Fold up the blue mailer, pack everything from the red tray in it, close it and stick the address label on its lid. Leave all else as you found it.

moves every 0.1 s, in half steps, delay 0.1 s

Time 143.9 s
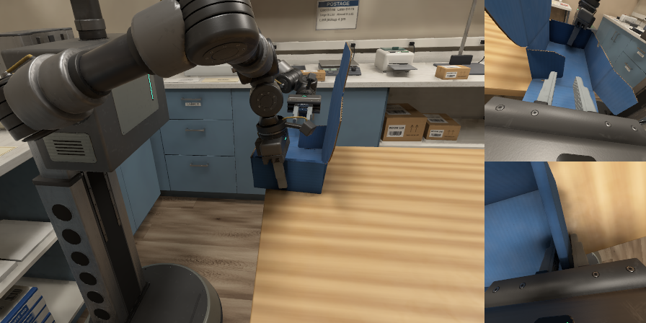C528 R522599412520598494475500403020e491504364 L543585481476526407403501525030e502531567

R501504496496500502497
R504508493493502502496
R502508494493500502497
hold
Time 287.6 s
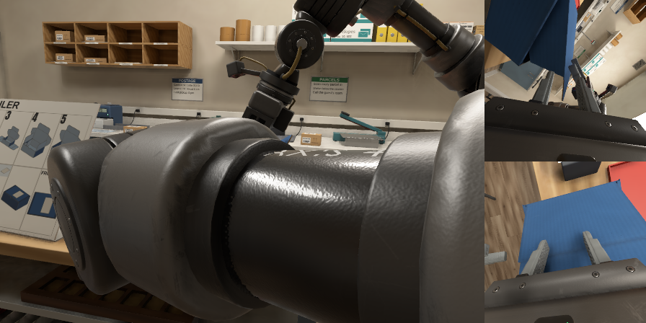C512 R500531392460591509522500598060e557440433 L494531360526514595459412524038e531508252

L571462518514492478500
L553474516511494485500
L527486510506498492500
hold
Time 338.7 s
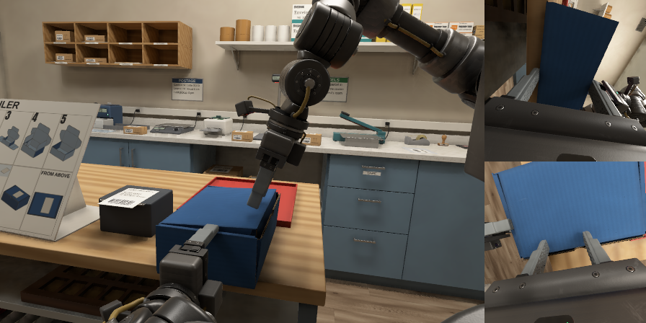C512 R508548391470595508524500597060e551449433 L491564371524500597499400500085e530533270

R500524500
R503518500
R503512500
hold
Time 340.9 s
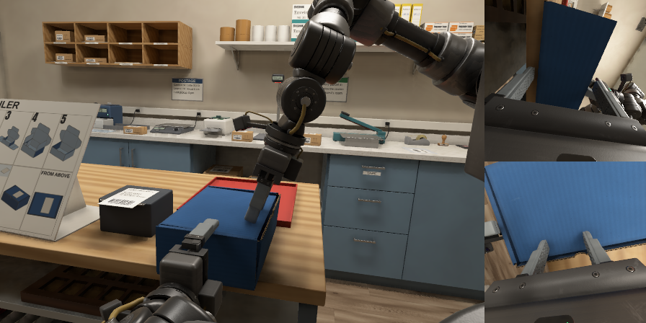C512 R508554392470595508524500597060e549453433 L491564371524500597500400500102e530533270

hold
hold
R500484500 L497500483
R499466502500500500503 L491498469500498500481
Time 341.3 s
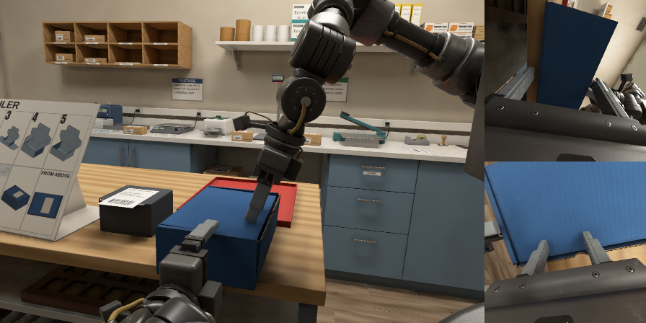C512 R508554392470595508524500597060e549453433 L491564371524500597500400500102e530533271

R497448518499492504500e522456524 L468488459499492502500
R497442538498484509496 L448478467499484502460
R496440556499478512500 L427472478497476500469
R494444565499474514492 L419472495497474500472
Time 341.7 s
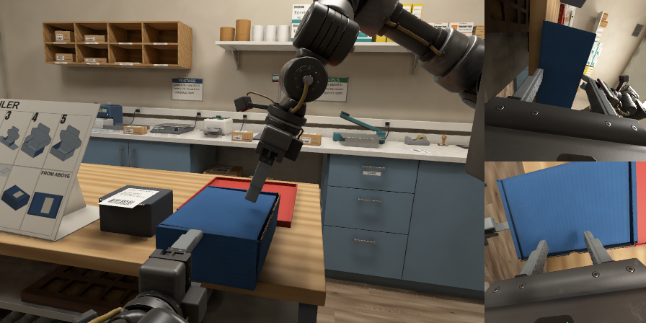C512 R507544396466594505517501599063e553446438 L484562363518500598501400500068e531531267

R494450570499472514500 L412474512497470500500
R494456570499474514500 L413478528497470500487
R494466572499476514500 L412482535497470500500
R497474575499478512500 L416484540498470503494
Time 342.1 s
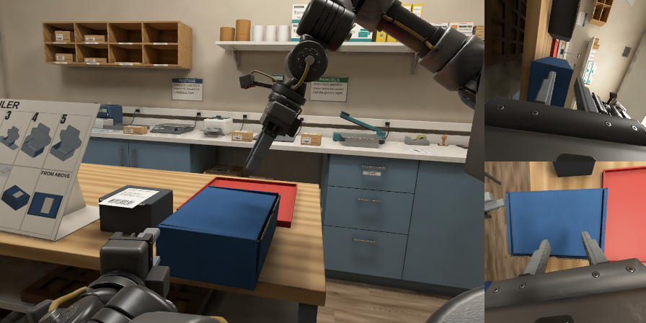C512 R506535409457590498499502600055e560440455 L467557366499502600500400502034e529530270

R499480579499478512500e546498593 L425488549498472503500
R499480579499480512497 L433492560497476500500
R499478579499480512507 L448496571497480500500
R498478578499480512500e554524599 L460502578499484502500
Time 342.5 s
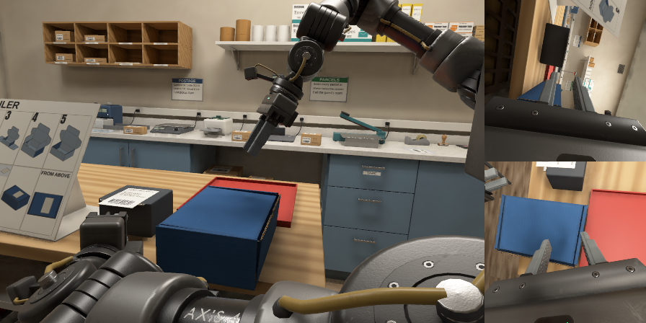C512 R506531424450586491485502599052e568439473 L453555376482504598501400504028e526531280

R495478581499478512500 L467506582499488502500
R496478579499478512500e559542595 L468504581500490500503
R498482568500482510500e551544579 L472504569498490499500
R497486548500488507503 L478504551
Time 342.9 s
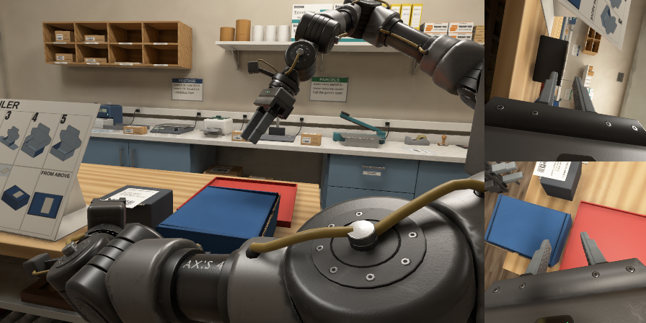C512 R505526440446582482471501596052e579445492 L446556391475504597501400505031e523531296

R497492525 L487502528500496500496
R498494506502498501495
hold
L501500498500498500506
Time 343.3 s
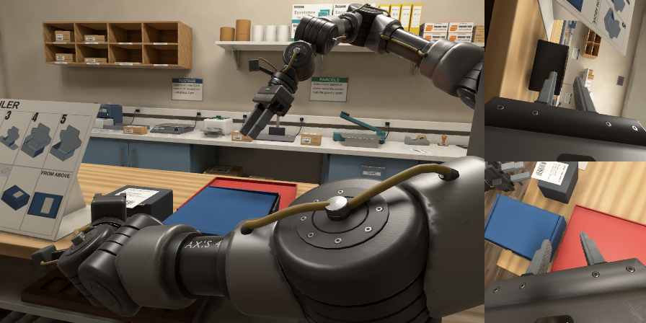C512 R504525444445581481467500594050e584449500 L444556396472505596501400505027e522530305

L501500498499500502515
L502500501
L500498500500500500500
R500500500 L502500501500500500485
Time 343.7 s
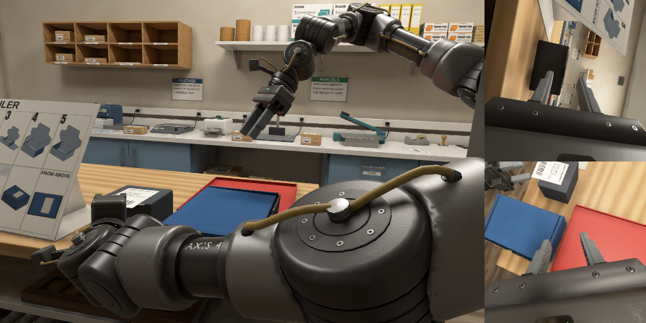C512 R505525444445581481467500594050e584449499 L444556396472505596501400505042e522531304

hold
L500500500500500500500
hold
hold
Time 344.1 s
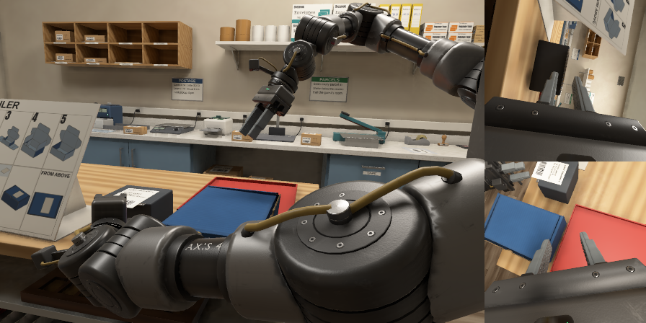C512 R504525444445581481467500594050e584449499 L444556396472505596501400505026e522531304

L498498506
L497498515502500501495
L493498527503500500500
L492498534503500500496
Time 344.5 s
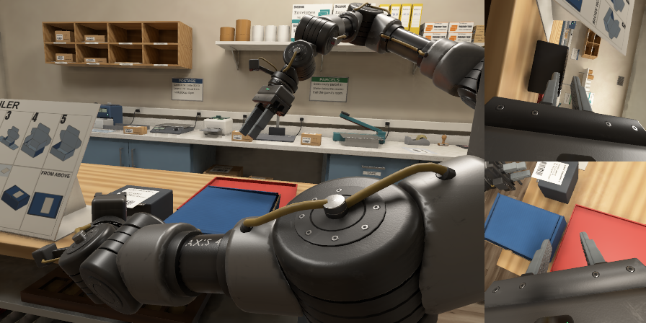C512 R504525444445581481467500594050e584449499 L443556398472504596501400505021e522530306

L489498539
L489500539501500498500
L489500532
L492500524e510486574
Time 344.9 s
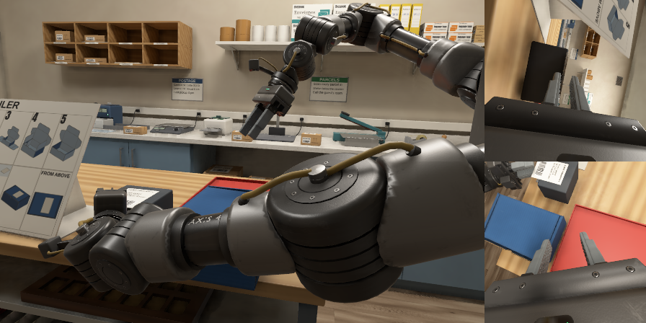C512 R504525444445581481467500594050e584449499 L441556405472503596501400503017e522528318

L495498511502500501500
L499498504502500501503e505498521
hold
L498502499500498500496
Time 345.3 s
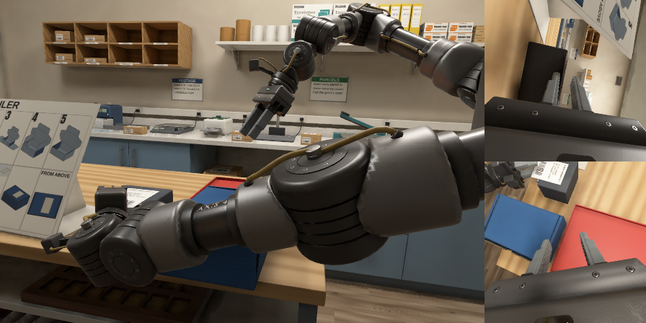C512 R505525444445581481467500594050e584449499 L440556407472502596501400503020e524526329

hold
L500500500
hold
hold
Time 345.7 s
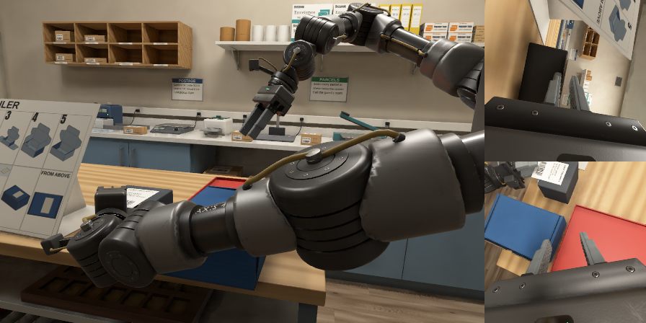C512 R504525444445581481467500594050e584449499 L440556407471502596501400503016e523526328

hold
hold
L500500500500500500484
hold
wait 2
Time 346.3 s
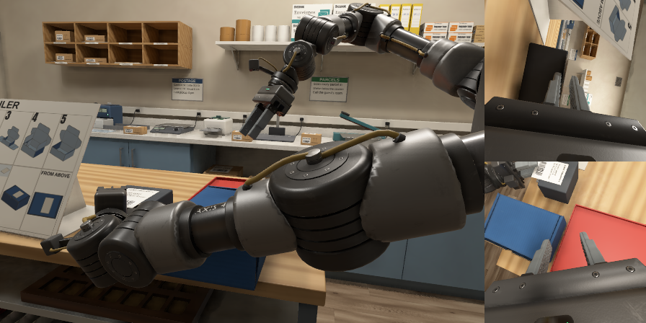C512 R504525444445581481467500594050e584449499 L440556407471502596501400503016e523526328

hold
hold
hold
hold
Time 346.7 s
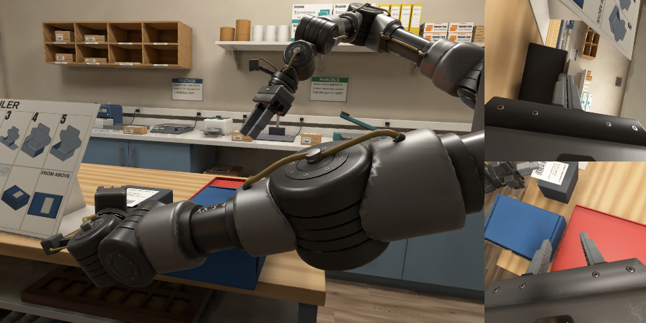C512 R504525444445581481467500594050e584449499 L440556407471502596501400503000e523526328

L500496500497502500500
L500494500494502501500
L500488500489500502500
L503484500486500502500
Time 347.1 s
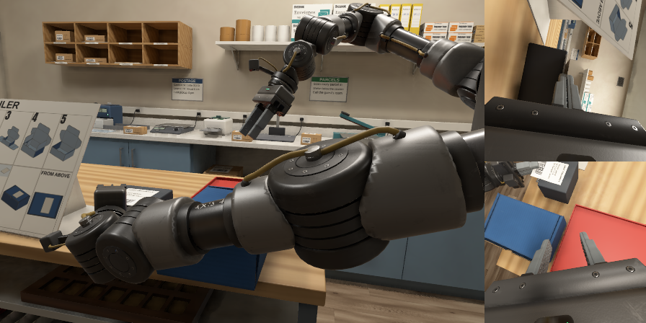C512 R504525444445581481467500594050e584449499 L440556407472505596501400505000e523526327

L503482500485500504500
L502484501485500504500
L500484503485500504500
L500486503483500503500
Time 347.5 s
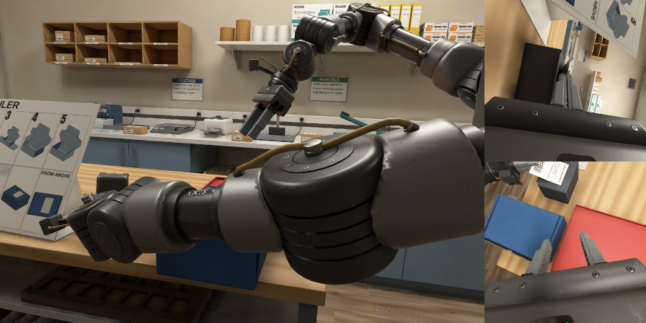C512 R504525444445581481467500594050e584449499 L440552407471514595503401515000e520523317

L502486501486500502500
L500490500490500503500
hold
L500498500497502500500
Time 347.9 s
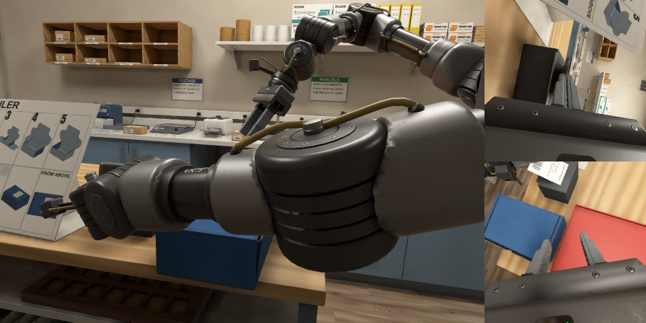C512 R505525444445581481467500594050e584449499 L440550408471521593505403523000e518519314

hold
L502498501500500500500
hold
hold
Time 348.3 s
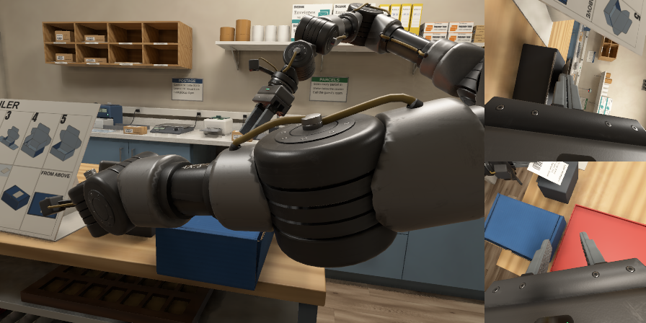C512 R504525444445581481467500594050e584449499 L440550408471521593505403524000e518518314

hold
L501494498
L500486497
L500474497497500500500
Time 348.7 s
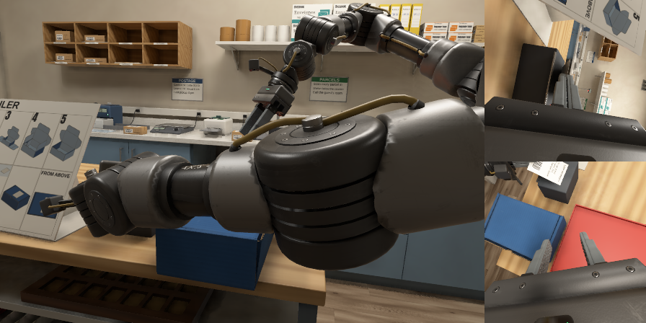C512 R504525444445581481467500594050e584449499 L440549408471521593505403524000e518518314

L502468497
L506464495502496501500
L509462492506494499500
L510464490510492497500
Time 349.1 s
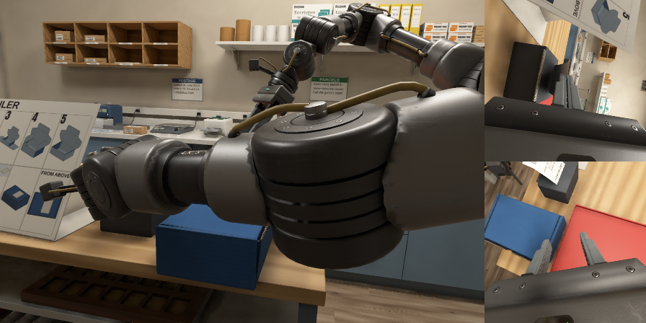C512 R504525444445581481467500594050e584449499 L441543407470521593505403524000e517516310

L510464490511492498500
L510472493508494499500
L508478496506496499500
L506486499
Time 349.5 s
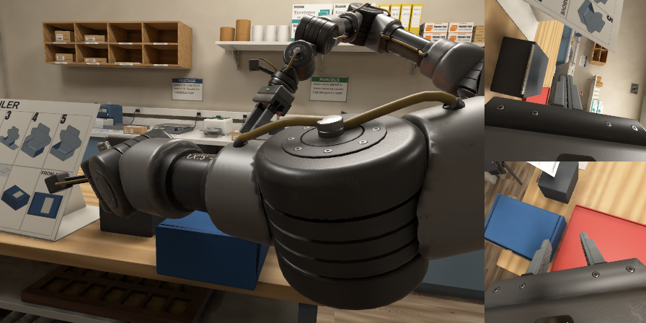C512 R504525444445581481467500594050e584449499 L443537405466516592503402518000e517518302

hold
hold
hold
B499500500
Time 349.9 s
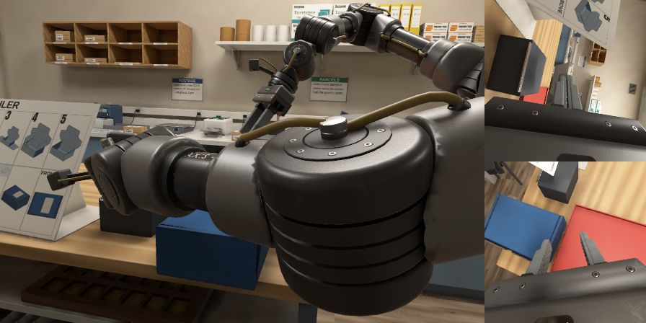C512 R504525444445581481467500594050e584449499 L443536405465516592502402518000e517518300

B492500500
B478500500
L506496499502500501500 B463500500
B452500500
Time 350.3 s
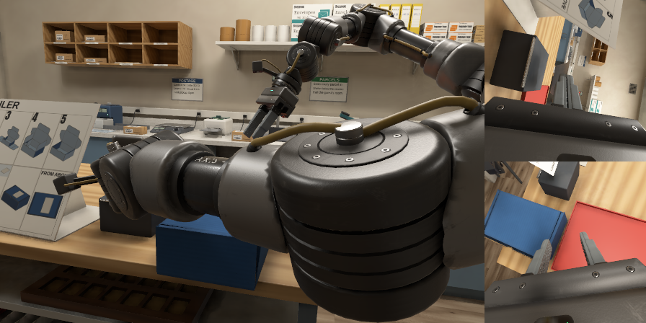C512 R509526443445582481467500594050e588449498 L447537404465516592502402518000e521518300

B444500500
B440500501
B443500501
B450500500
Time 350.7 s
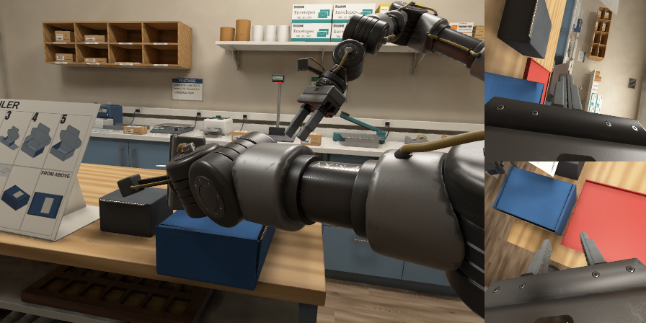C512 R535524437444581481467499594050e611449494 L474535398465515593503401517000e543518295

B462500500
B477500500
hold
hold
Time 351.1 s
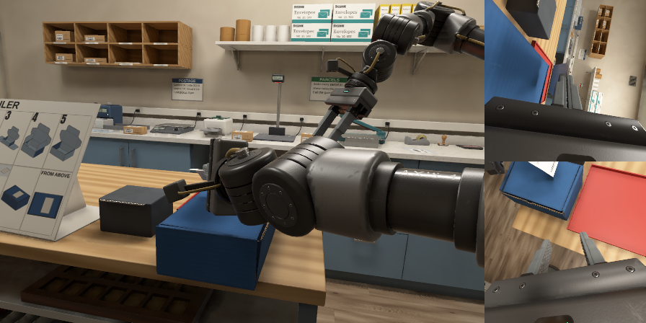C512 R548524434444581481467499594050e627449490 L487535395465515593503401517000e560518291

hold
hold
L503496500500500500500
hold
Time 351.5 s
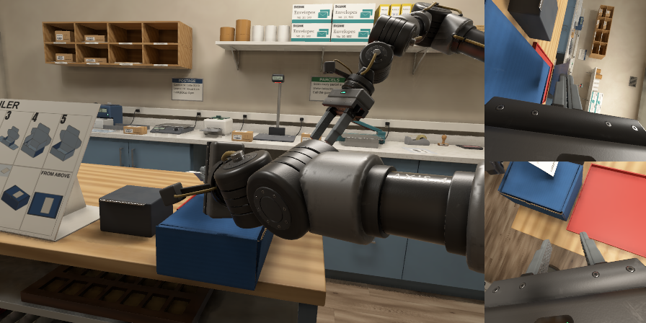C512 R547525435445581481467500594050e627449490 L485536396465515593503401517000e560518291

hold
hold
hold
hold
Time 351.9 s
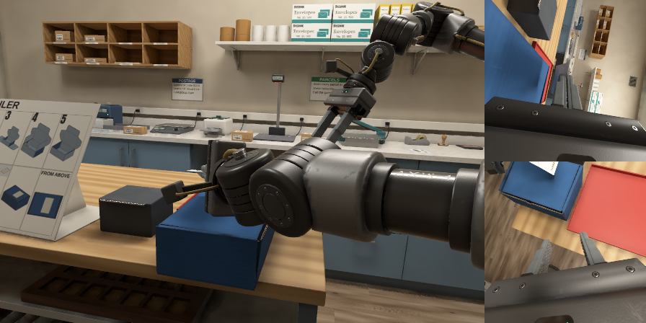C512 R547525435445581481467500594050e627449490 L486536396465515592502401517000e560518291

hold
R490498500500498500503 L504498501500494500500
R474500501500498500494 L506500502500486500500
R456502500499496502500 L510500503500474500500
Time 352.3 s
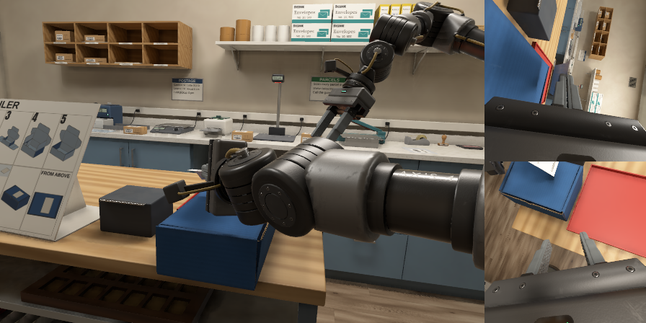C512 R546525435445581480466500594051e627449490 L486536396463515592502402517000e560518291

R444500499499494502487 L515500503502468501500
R440500498499492502500 L516498505502464501500
R438498499500492503496 L516498505502462501500
R439498502499494504500 L516496505502462501500
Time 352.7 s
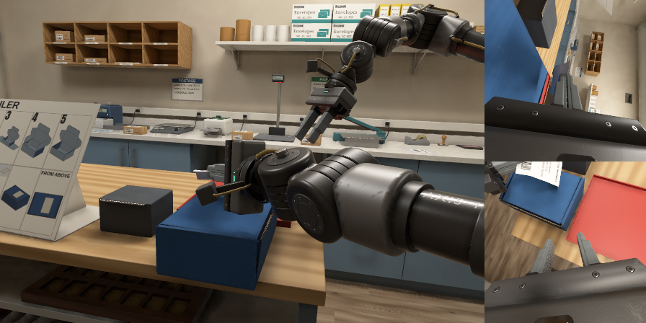C512 R535525435445581478462500593036e622451487 L488536396444514582499401517000e562524287

R437496501498494503496 L519500504503462500500
R437500501499494502500 L518498503503464500500
R437502501500492503496e465510470 L518498503502464501500
R436502500500492503500 L518500506502462501500
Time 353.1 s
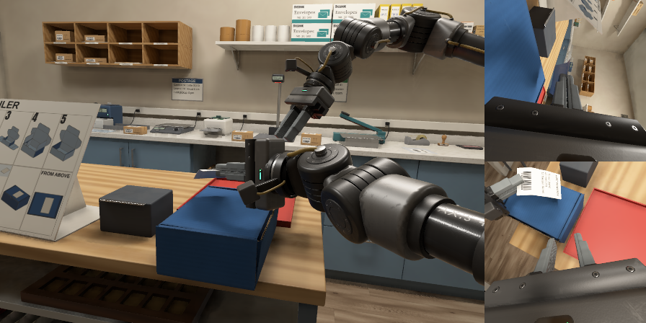C512 R523525435445580475458500591028e615454483 L492535397426513566495401515000e565530289

R437500498499494504500 L518502506502462501500
R442504485499494502500 L520502507502462501500
R448512472499496502497 L519500504500462500500
R454516461500496500507 L519500504500462500500
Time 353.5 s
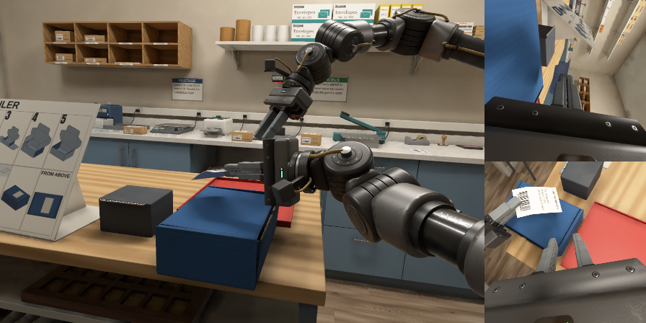C512 R511526433446579472454500589025e608457476 L496536398412513545492401512000e567534298

R458518456500496500500 L519500504500462503500
R458518456500496500500 L521502505500462503500e499464589
R459518458500496500496 L521500505500462503500
R458516459 L518502506500462500500
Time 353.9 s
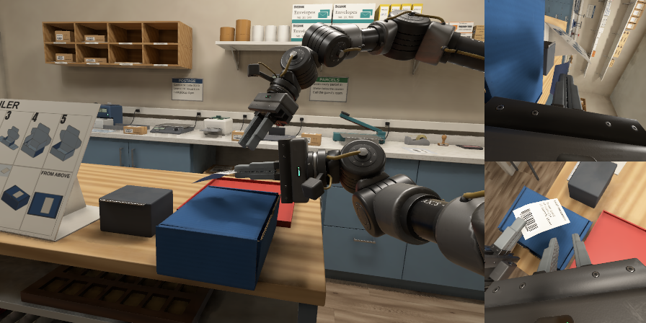C512 R503529425447579470451501587025e600461466 L500536399403512523489401510000e567531313

R458516456502496501495 L515504506500462500500
R456516458502496501505 L512504507499460502500
R455516457 L510504507500460503500
R455516460500496500500 L508506509500462503500
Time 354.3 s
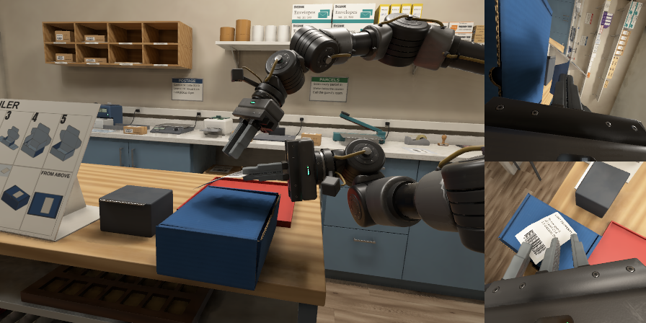C512 R494532417448579469449500586020e593466455 L503538400401512498487401507000e570525332

R460516460501496498497 L510508507500464500500
R466514465501496498507 L508506506500468500500
R475510474 L508504503500476500500
R485506487
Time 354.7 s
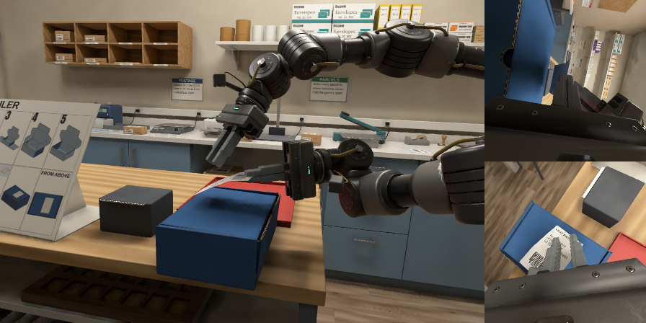C512 R487536410450580468447500585017e587473440 L504539401404512476487401504000e580524349

L504500501500496500500
hold
hold
hold
hold
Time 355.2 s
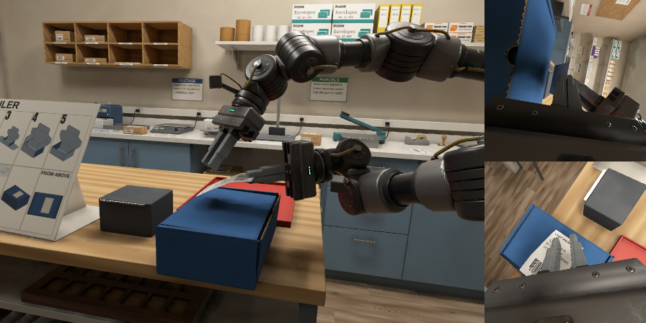C512 R486536408449580468447500585017e586475436 L505540401405512472487401503000e583525353

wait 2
R501504498 L500504500
R501508498 L500508500
R501514496 L502516501500502500500
R501518496 L502520501
R502520494 L502524501500502500500
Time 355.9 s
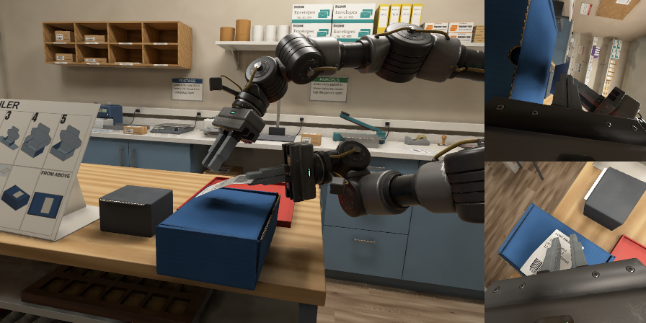C512 R486538408449580468447500585017e586476436 L505541402405512473487401503000e584526353

R501520496500502500500 L502522501500502500500
R501520496 L504520501
R500522493 L506520499
R500520493 L506522499
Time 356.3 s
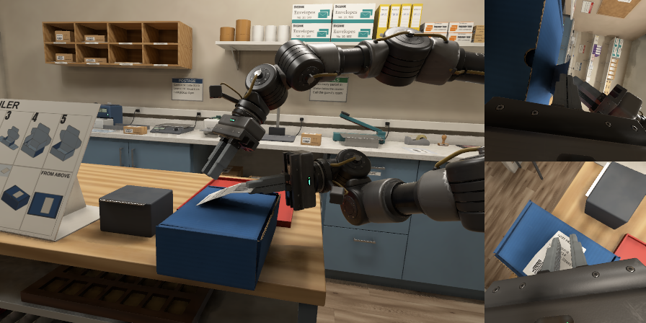C512 R486541407449580468447500585017e586478436 L505545402404512474487401503000e585528353

R499518494 L506522499e502510497
R500514497 L503518500
R501512498500502500500 L501514498e495502494
R501506498
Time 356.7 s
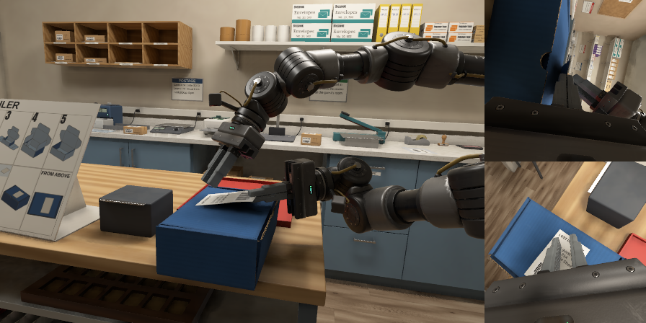C512 R486545406449580468447500585017e585480435 L506549402404512474487401504000e586530352

hold
hold
R500500500
hold
R500502500
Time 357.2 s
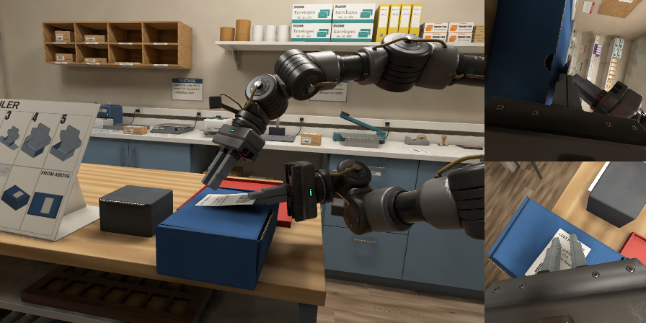C512 R486546406449580469448500586017e585481435 L506550402404512474487401503000e585530352

R500506500
R500510500
R500516500
R500520500
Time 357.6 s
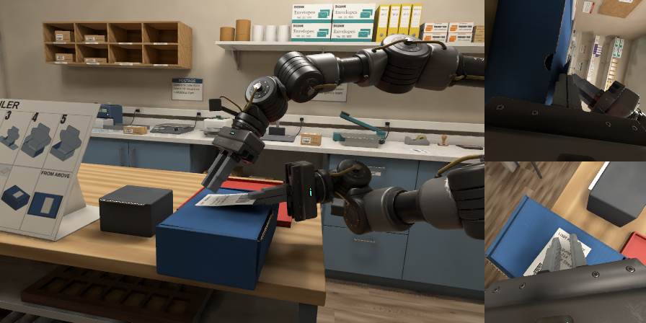C512 R486548406449580469448500586017e585482435 L506550402404512474487401503000e585530352

R503524500
R503522500
R502516501
R500510500
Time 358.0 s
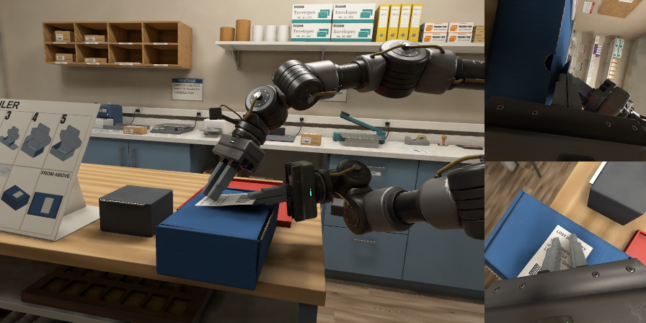C512 R486552406449580469448500586017e585484436 L506550402404512474487401503000e585530352

hold
hold
hold
L500498500500500500514
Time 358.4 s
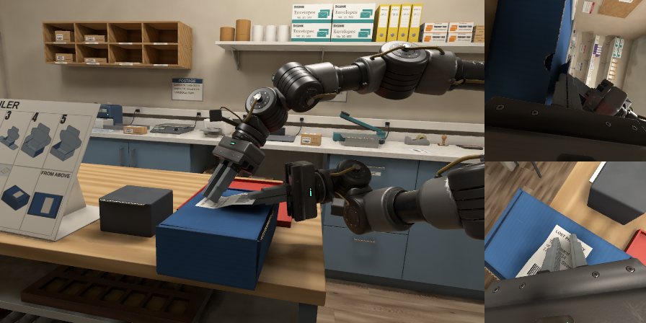C512 R486552406449580469448500586017e585485436 L506550402404512474487401504000e585530352

L500496500500500500508
hold
L501496498
hold
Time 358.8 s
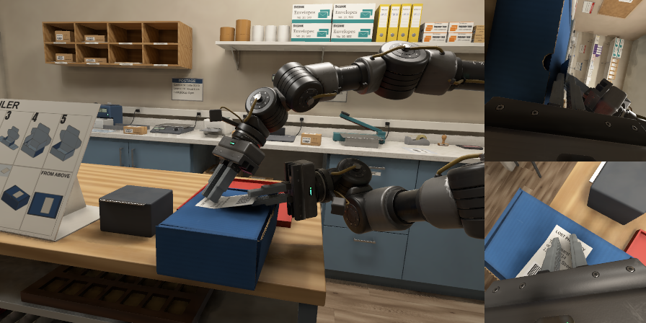C512 R486552406449580469448500586017e585485436 L506550402404512474487401504006e585530352

hold
hold
hold
hold
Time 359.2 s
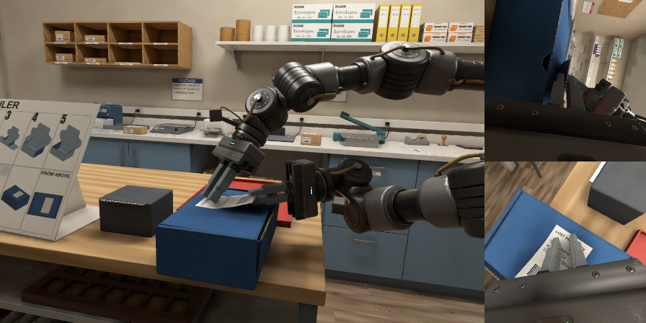C512 R486552406449580469448500586017e585485436 L506549401404512474487401503006e585530351

hold
L497500500
hold
hold
hold
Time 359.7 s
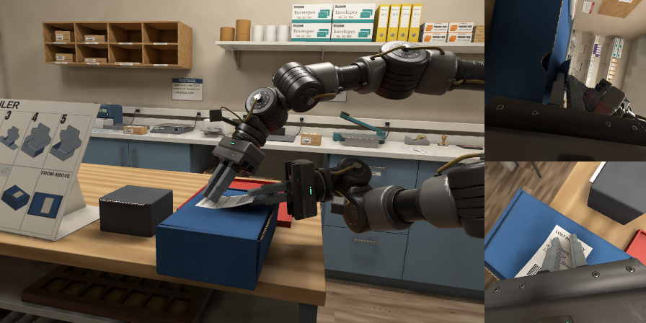C512 R486552406449580469448500586017e585485436 L506549401404512474487401504006e585530351

L506500499
L512500497
L521498495
L524498495
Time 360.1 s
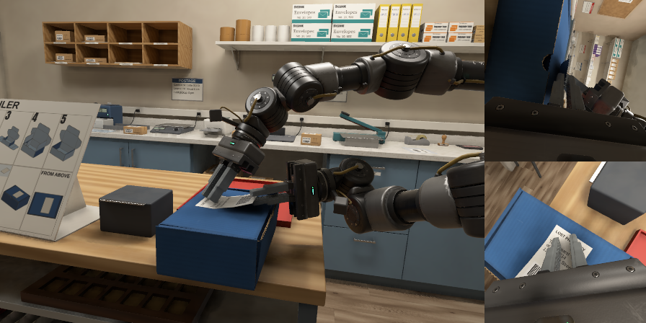C512 R486552406449580469448500586017e585485436 L507549401404512474487401504006e585530351

L517500497e481484489
Le473476480
Le468474476
Le472476477
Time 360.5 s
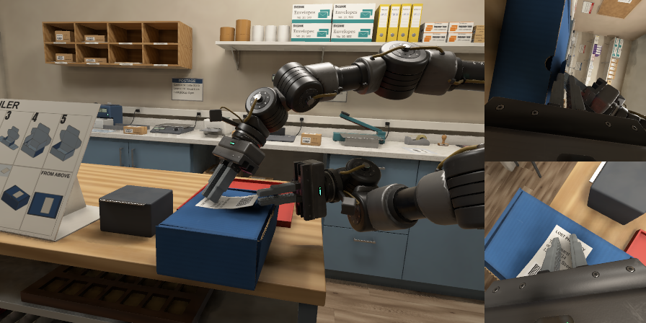C512 R486552406449580469448500586017e585485436 L510549401404512474487401504006e581527349

Le474480478
Le478480479
L500500500e481484481
hold
